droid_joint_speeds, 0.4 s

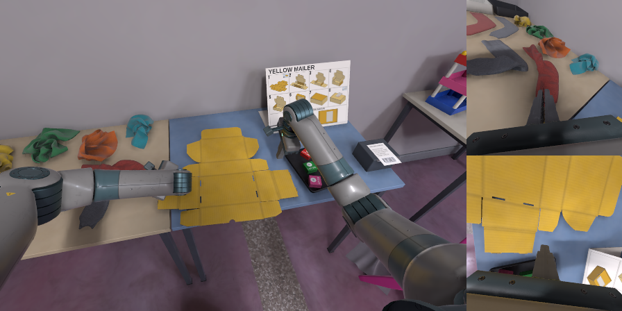R joints 36 24 -19 87 28 -101 -69, 700 -332 857, 24 -2 -97, 97 -9 24, 0. L joints 68 15 -111 81 23 -93 -25, 728 196 816, 62 55 -56, 79 -49 38, 4. Torso joints 789. Base. Camera 135 -18 1514, 67 -14 -73, -21 -98 0

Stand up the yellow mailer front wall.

[0.00, 0.00, 0.00, 0.00, 0.00, 0.00, 0.00, 1.00, 0.00, 0.00, 0.00, 0.00, 0.00, 0.00, 0.00, 0.76, 0.000, 0.000, 0.000, 0.000]
